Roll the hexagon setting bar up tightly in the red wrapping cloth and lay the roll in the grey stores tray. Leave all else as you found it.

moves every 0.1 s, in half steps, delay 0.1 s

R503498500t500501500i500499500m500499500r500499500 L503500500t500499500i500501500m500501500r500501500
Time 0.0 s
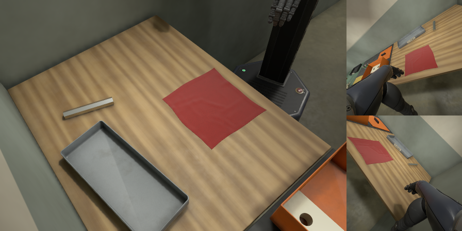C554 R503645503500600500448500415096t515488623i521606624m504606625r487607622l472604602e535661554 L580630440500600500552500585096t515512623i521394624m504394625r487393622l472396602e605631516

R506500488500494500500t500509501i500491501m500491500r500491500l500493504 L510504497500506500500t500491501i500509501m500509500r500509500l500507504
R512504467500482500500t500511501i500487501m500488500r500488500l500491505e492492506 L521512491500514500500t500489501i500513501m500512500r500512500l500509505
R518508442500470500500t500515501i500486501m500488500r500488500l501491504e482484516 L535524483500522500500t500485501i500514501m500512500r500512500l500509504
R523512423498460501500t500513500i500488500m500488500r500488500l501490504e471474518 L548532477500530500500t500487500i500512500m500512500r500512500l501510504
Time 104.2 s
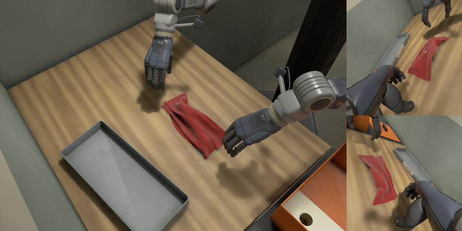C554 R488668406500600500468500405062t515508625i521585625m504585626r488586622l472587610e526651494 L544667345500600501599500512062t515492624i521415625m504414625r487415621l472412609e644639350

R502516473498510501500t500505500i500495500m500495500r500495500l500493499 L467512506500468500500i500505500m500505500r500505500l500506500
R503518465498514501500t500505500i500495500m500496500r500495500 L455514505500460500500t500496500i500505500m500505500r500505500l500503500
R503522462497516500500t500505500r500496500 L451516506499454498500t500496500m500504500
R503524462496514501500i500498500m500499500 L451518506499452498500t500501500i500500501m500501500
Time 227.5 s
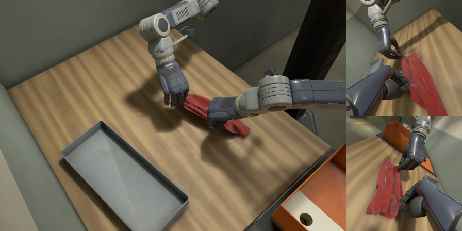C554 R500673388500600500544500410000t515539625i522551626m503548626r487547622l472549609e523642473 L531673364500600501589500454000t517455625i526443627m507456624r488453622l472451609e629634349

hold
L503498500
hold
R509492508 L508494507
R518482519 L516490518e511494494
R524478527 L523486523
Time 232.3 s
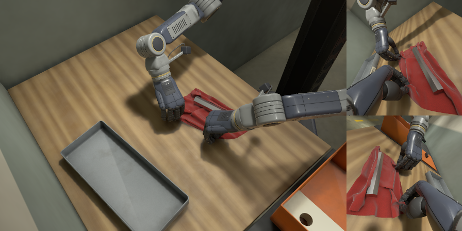C554 R496684382500600500544500410000t515541623i522555626m504553625r487557623l470560611e524640468 L529684361500600501589500454000t516455623i523440626m505449623r487443623l470440611e628638351

R494500499i499518499m500518500r502508499 L503500498t499525501i497483499m499487500r501492499
R494498499t500492500i500507499r501506499l502507499 Lt499512500i497488498m498488500r501494499l501493499
R496498501t500499500i500502500 L504500499i497492498m498490500
R498498504 L506500501i500499500m500495500
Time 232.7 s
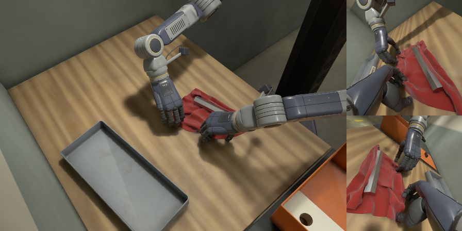C554 R495685382500600500545500410041t515519624i521575625m504575625r488572622l472575609e524639466 L530684361500600501589500454042t515481624i520422624m504427625r487428622l472425610e629638351

R501498507l500501500 L506498501t500499500i501504501
R499500508i500499500m500499500 L506498501m501502500
R499502508 L506500501i501505501
R499502506 L506502501t500498500i501500500m500500501r500502500l501503500
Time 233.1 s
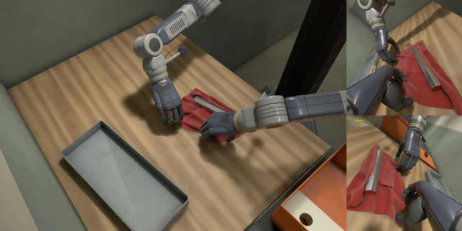C554 R494685383500600500544500410040t515519624i521575626m504575625r487575621l472577609e524639467 L531684360500600501589500454041t515481624i521424625m504425625r487425621l472423609e629639351

R499504506 L504502499t500493499i500502500m500501500r500504500l501504500
R501504507 L506502498t501488498i500505499m500503499
R499504508 L506502498t501490499i500505500l500502500
Rt500498500 L506502501t500496500r500502500l500502500
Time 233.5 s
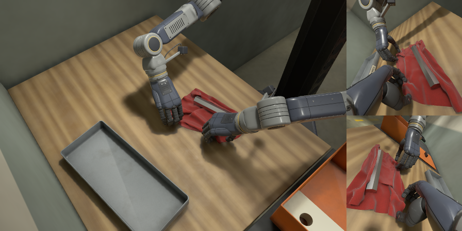C554 R494685383500600500544500410039t515521624i521575626m504574625r487575621l472577609e524639467 L532685360500600501589500454031t516473623i521426625m504427625r487429621l473427609e630639351

R499504506 Lt499501500m500501500r500503500l500503500
Rt500497500 L503502500t499503501m500501501r500503500l500503500
Li500502500l500503500
Lt500503501
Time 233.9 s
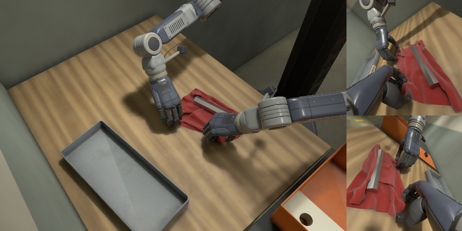C554 R494685384500600500544500410040t515520624i521576626m504574625r487575621l472577609e524639468 L532685360500600501589501454030t515473624i521426625m504428625r488432621l473430609e631639351

Rt500498500i500498499 Lm500501500r500501500
R501502504 L503500500t500501500r500502500l500501500
R501488504i500497499 L503482500
R501468504t500498501 L502460503499498498500r500501500
R506454511500504500500t500500501i500500501 L512452509499490498500t500505500i500499500m500498500r500493500l500493500
R515454522500512500500t500501500i500501501 L526458513502476499500t500507500i500498500m500496500r500491500l500492500
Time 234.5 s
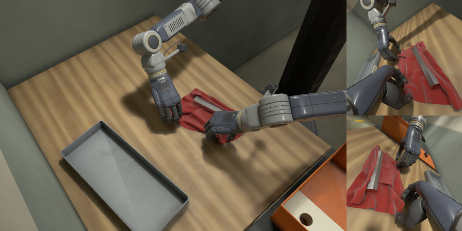C554 R493682384500600500544500410041t515518624i521573625m504574625r487575621l472577609e523639468 L532681360500600501589500455030t515474624i521428625m504429625r488434621l473431609e631638350

R525470539504524499500 L544474521502460496500e548502496
R536486556506536498500 L557488527501446494500m500498500e557510501
R541492562506542498500 L561494529501438494500e556520510
R542494563505542496500 L562496530502438496500e546524517
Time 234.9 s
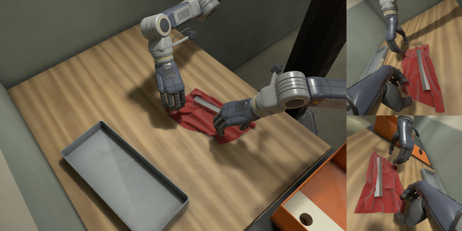C554 R498675392501600502528502404040t515519624i521574626m504574625r487575621l472577609e525647478 L541675363503600501598498482039t515480624i521426625m504425625r488425621l473424609e641638349

R536498556505538496500 L558496528502440496500
R529502546506532498500 L553498525503444495500
R521512530504520499500 L539506517502460496500
R512520516502510499500 L524516511500476497500
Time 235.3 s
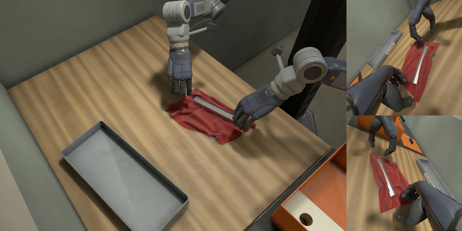C554 R506675404503600505498505400040t515519624i521574626m504574625r487575621l472577609e533658489 L554674369504600504596495528040t515481624i521426625m504425625r488425621l473424609e650645354

R503526508 L512526506500488497500
R501528504 L505532503
R501528502 L502534503e508508507
R504526502 L502530503
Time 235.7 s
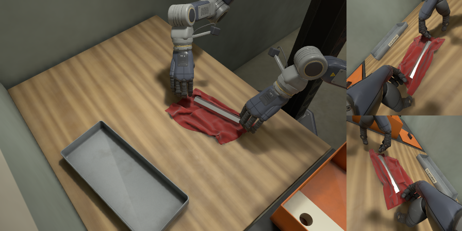C554 R508680407504600506494506400040t515519624i521574626m504574625r487575621l472577609e537661491 L557679371504600505592494539040t515481624i521426625m504425625r488425621l473424609e652649357

R507516509 L507518509
R514504517 L512506516
R516498520 L515500522
R515498522 L516498523
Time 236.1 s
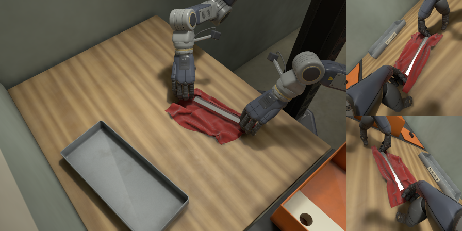C554 R509684408504600506494506400040t515519624i521574626m504574625r487575621l472577609e540663493 L559684372505600505592494538040t515481624i521426625m504425625r488425621l473424609e655650359

R515498522 L515498522
R515500522 L515500522
R513500520 L515500519
R515498519 L515498519
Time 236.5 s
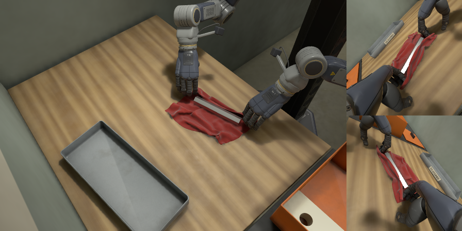C554 R512684413504600506494506400040t515519624i521574626m504574625r487575621l472577609e543666496 L562684377504600505592494538040t515481624i521426625m504425625r488425621l473424609e656652361

R510498513 L510498513
hold
hold
hold
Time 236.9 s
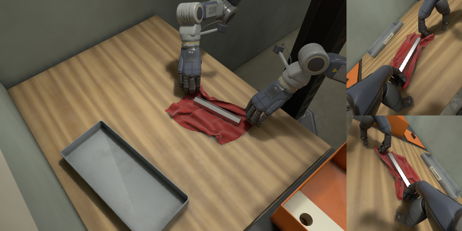C554 R514684415504600506494506400040t515519624i521574626m504574625r487575621l472577609e546667497 L564683379504600505592494538040t515481624i521426625m504425625r488425621l473424609e658653362

hold
R513498500 L497500512
R522498498 L492500522
R526500497 L489500524
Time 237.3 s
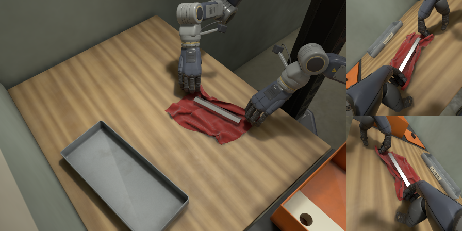C554 R515684415504600506494506400040t515519624i521574626m504574625r487575621l472577609e546667497 L563683380505600505592494538040t515481624i521426625m504425625r488425621l473424609e657653362

R526500497 L490500523
R526498497 L491500525
R526498500 L493500526e479502499
R527498505 L497500525
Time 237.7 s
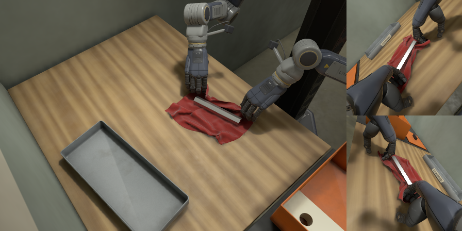C554 R521684414504600506494506400040t515519624i521574626m504574625r487575621l472577609e549668497 L561684385505600505592494538040t515481624i521426625m504425625r488425621l473424609e652655363

R525500509e510504510 L499500524
R523500510 L500500526
R523500510 L502500529
R523500513 L505498526
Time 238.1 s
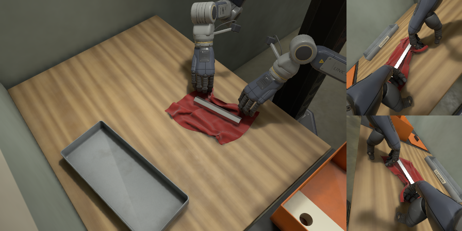C554 R526684415504600506494506400040t515519624i521574626m504574625r487575621l472577609e552670498 L560684391505600505592494538040t515481624i521426625m504425625r488425621l473424609e649655363

R521498517 L510498525
R519498518 L511500524
R519498518 L513500523
R518498519 L513498523
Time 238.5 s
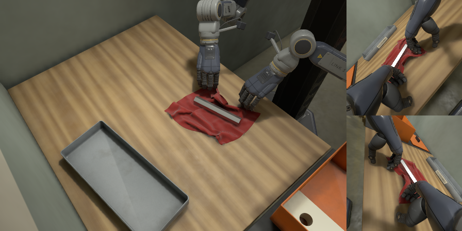C554 R530684418504600506494506400040t515519624i521574626m504574625r487575621l472577609e557672500 L562684396505600505592494539040t515481624i521426625m504425625r488425621l473424609e648657365

R515496519 L512494521
R512486516 L511484517
R510478513 L509474511
R505472509 L508470507
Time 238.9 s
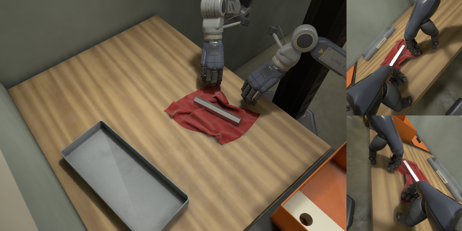C554 R534683422504600506494506400040t515519624i521574626m504574625r487575621l472577609e561673501 L564682401504600505592494538040t515481624i521426625m504425625r488425621l473424609e647658366

R502474506 L505472503
R501484504 L503484500
hold
hold
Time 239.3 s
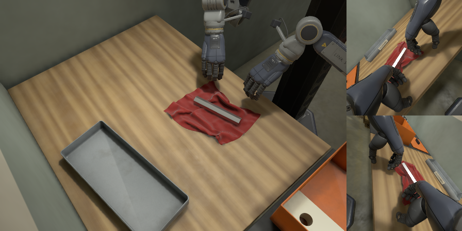C554 R534678423504600506494506400040t515519624i521574626m504574625r487575621l472577609e558672500 L565677401505600505592494538040t515481624i521426625m504425625r488425621l473424609e644658366

hold
R497494480498500501500t500494500i500506500m500506500r500506500l500506500 L483494491t500506500i500494500m500494500r500494500l500493500e483492491
R492488458 L464490480498500501500e470486485
R486488447498500501500 L452490471497500502500e468484485
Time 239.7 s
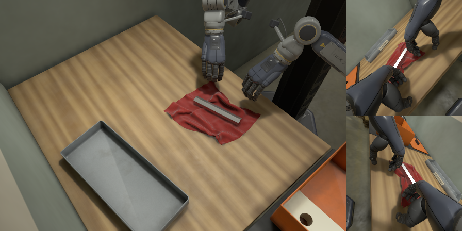C554 R533677420504600505494505400045t515516624i521577626m504577625r487578622l472580610e556672500 L562676400504600505592494538045t515483624i521423625m504423625r487422621l472420610e642657365

R481488444497500502500 L450490466497500502500
R471490441495500504500 L451492454497500502500
R463494437495500504500 L453494443495500504500
R459498435494500502500 L455496439495500504500
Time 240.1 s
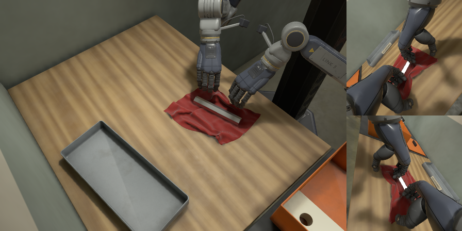C554 R528675407502600504494504400052t515513624i521580626m504580625r487581621l472583609e545666493 L551675390503600502592496538051t515487624i521420625m504420625r487419621l472417610e636654362

R457500439494500502500 L457500439495500504500e494480482
R468510456495500504500 L470510455e501488489
R483520475 L483520472498500504500e507500499
R493528491 L494526489
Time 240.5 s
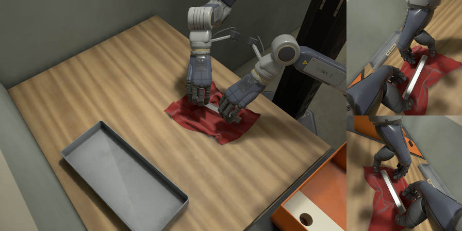C554 R520676395501600501494501400052t515513624i521580626m504580625r487581621l472583609e538661486 L542676378502600500592498538052t515487624i521420625m504419625r487419621l472417610e634650358

R499530498 L502530499
R501532502 L502532503
R501528502 L501528502
R500516503 L500516500
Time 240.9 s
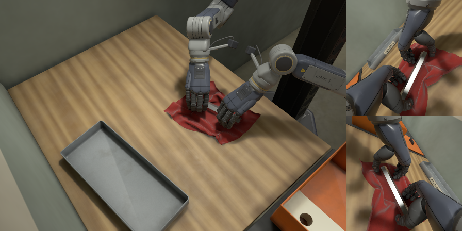C554 R519684394500600501494501400052t515513624i521580626m504580625r487581621l472583609e540663487 L542684377501600500592500538052t515487624i521420625m504419625r487419621l472417610e638653361

L501504502
hold
hold
Rt500506500i500496500m500496500r500496500l500497500 Lt500495500i500504500m500504500r500504500l500503500
Rt500514500i500488500m500488500r500488500l500489500 Lt500488500i500512500m500512500r500512500l500511500
